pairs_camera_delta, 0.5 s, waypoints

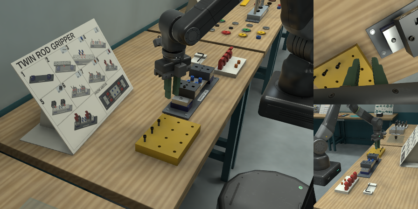R 49 -37 1017, -1 85 53, 79 -32 52, 22. Base. Camera 616, 1 -85 -53

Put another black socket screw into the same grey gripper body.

position x=-30 y=+46 z=-36 rotation rx=+0.7 ry=-52.4 rz=-32.8 | base forward=+0 left=+1 turn_left=+0.0
